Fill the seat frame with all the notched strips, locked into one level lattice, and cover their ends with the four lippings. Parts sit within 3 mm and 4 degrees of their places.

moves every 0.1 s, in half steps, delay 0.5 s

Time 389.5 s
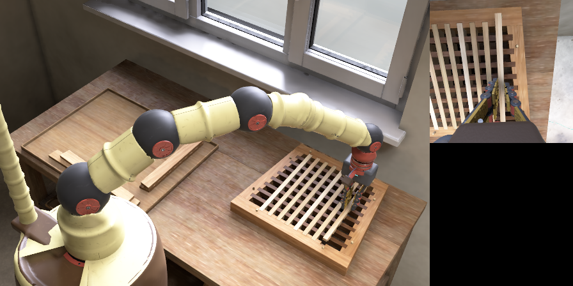C543 R602825530500600499580500440013e514704498

hold
hold
hold
hold
hold
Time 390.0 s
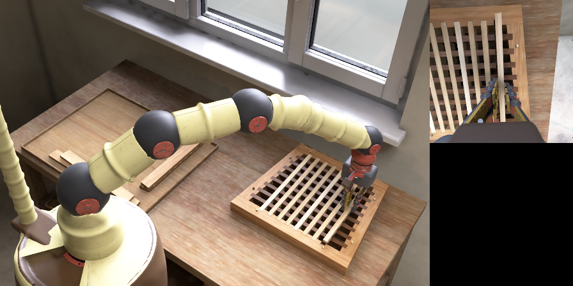C543 R603827530500600499580500440013e515706498

R495496501
hold
R495496501
hold
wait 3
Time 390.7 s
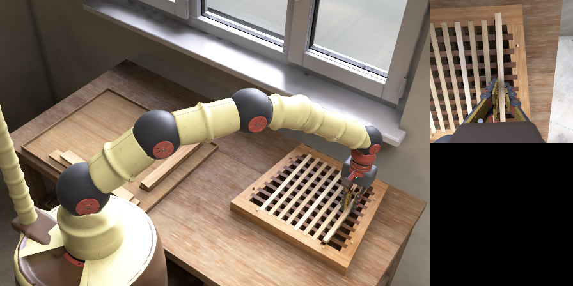C543 R602827530500600500580500440013e515706498

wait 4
R494496499
hold
hold
R497496498
hold
hold
hold
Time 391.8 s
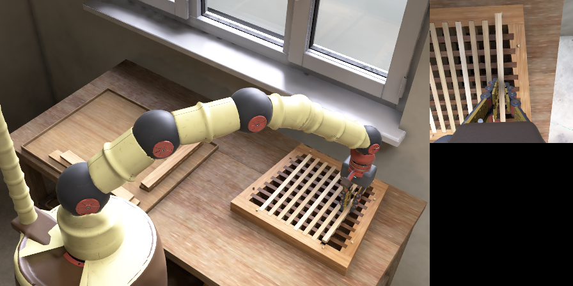C543 R602827530500600499580500440013e515706498

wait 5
R497498501
R496500500
R496502500
R497504498
R497504498
R496504500
R496502500
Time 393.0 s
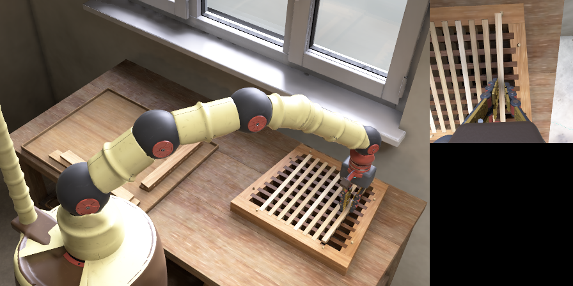C543 R601827530500600499580500440013e515706498

R496504500
R496504500
R497504498
R495502497
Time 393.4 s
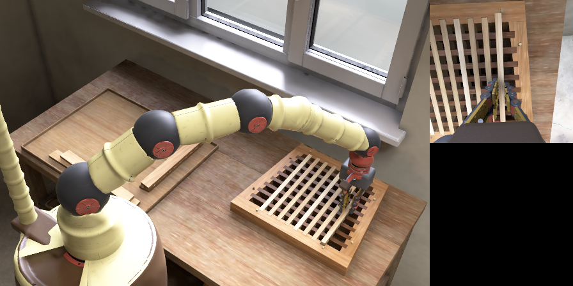C543 R601829530500600500580500440013e515706498

R494502499
R496500500
R496498500500500500500
hold
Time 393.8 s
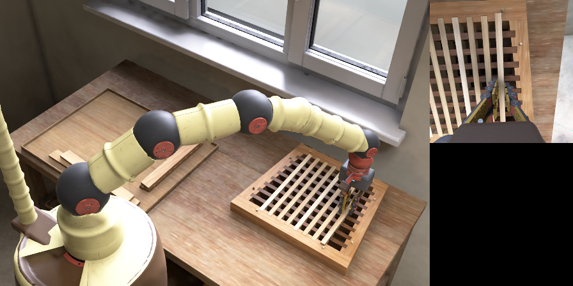C543 R601830530500600499580500439013e515707499

hold
hold
hold
hold
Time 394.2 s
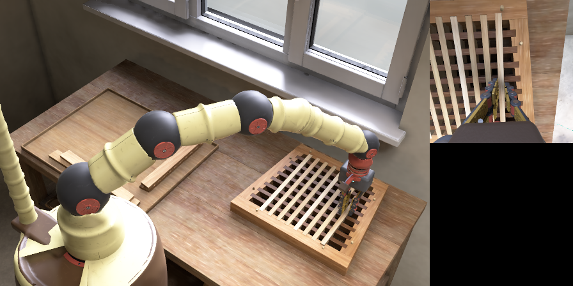C543 R601831530500600499580499439013e515708499

R497496498500500500514
R497494498500500500507
hold
hold
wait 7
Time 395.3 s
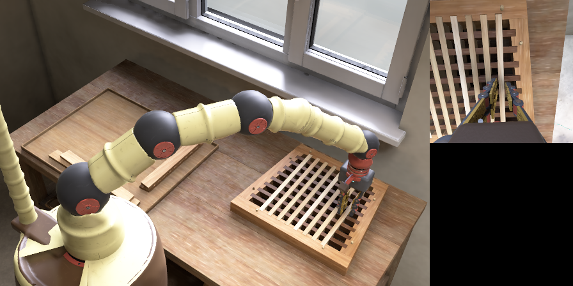C543 R601831530500600499580500439020e515708499

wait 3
R498490499500500500537
R498482499
R496470502
R490462506
R471464513
R450472522
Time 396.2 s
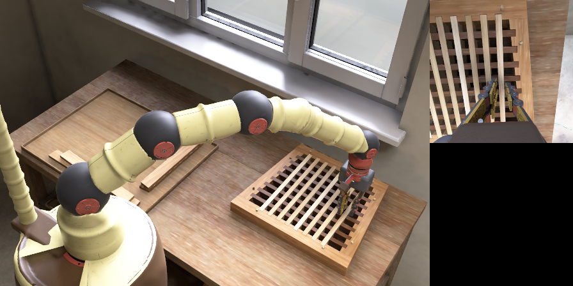C543 R601831530500600499580500439020e515708499

R430480529
R417484531
R406492534
R402494541
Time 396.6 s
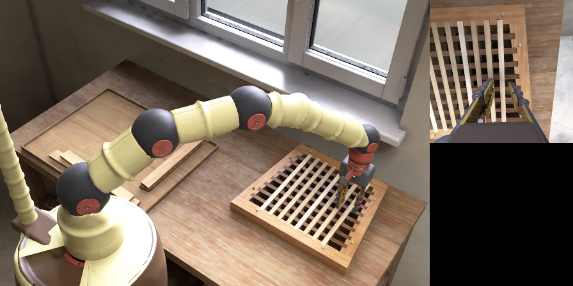C543 R600825531500600499580500439042e514704499

R401496542
R400494544
R402496545
R404498546
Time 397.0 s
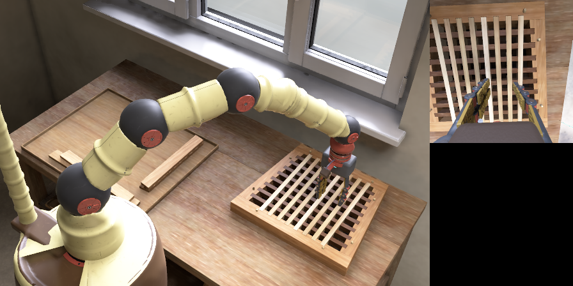C543 R585822537500600499580499439057e507693501

R403498543
R402496538
R402494538
R403494539
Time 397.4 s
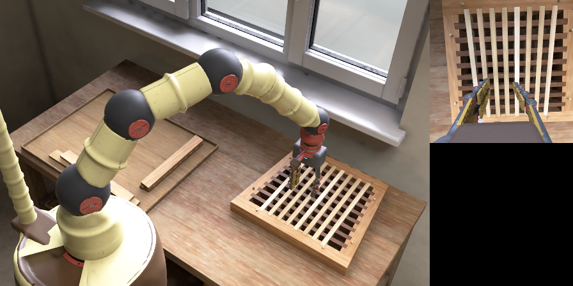C543 R565822546501600499580499439057e496684506

R402492541
R401492540
R403492536
R405494535
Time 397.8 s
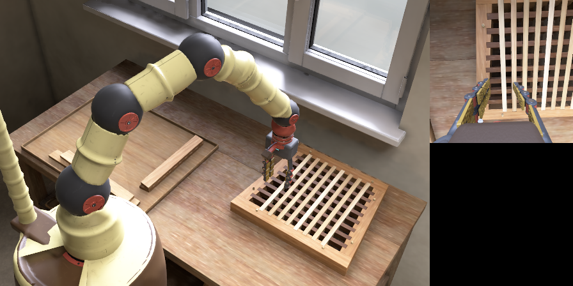C543 R545822555501600499579499439057e486677512

R409494537
R411494538
R407496536
R406496538
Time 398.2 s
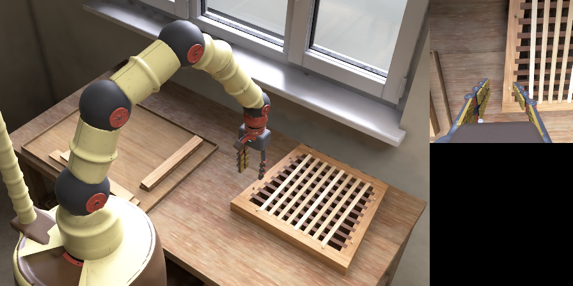C543 R524821564501600499579499439057e475672516

R405498540
R404498542
R405496540
R409496537
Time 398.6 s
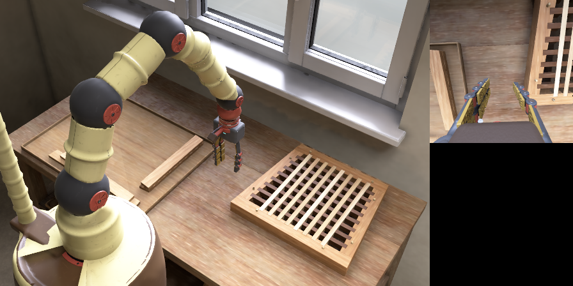C543 R505821573501600499580499439057e465668521

R414494536
R420496534
R431504532
R444518525
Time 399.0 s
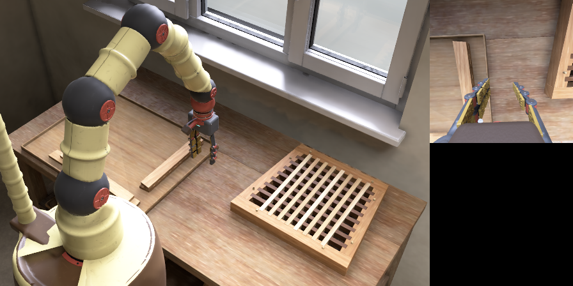C543 R484821582501600499580499439057e454666526

R461532515
R477542508
R492542502
R501538498
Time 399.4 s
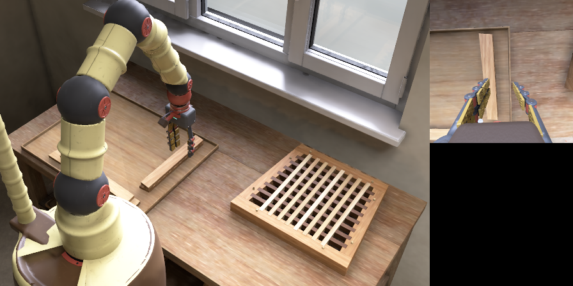C543 R466821590501600499580499439057e444666530

R503530499
R499526497
R499518497
R499512497
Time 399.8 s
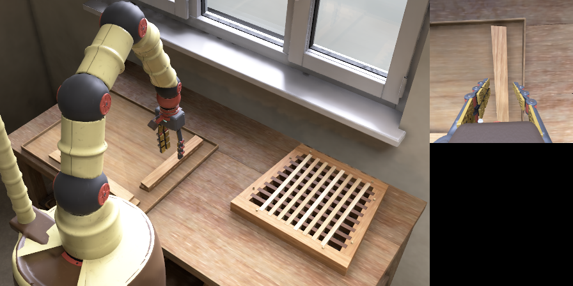C543 R459829593500600498580499439057e441670536

hold
hold
hold
hold
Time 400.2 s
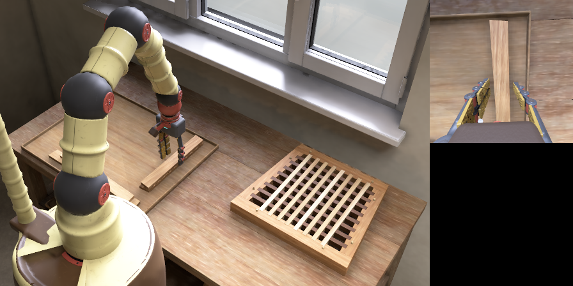C543 R459836593500600499580499439057e442676540

hold
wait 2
R503498495
hold
hold
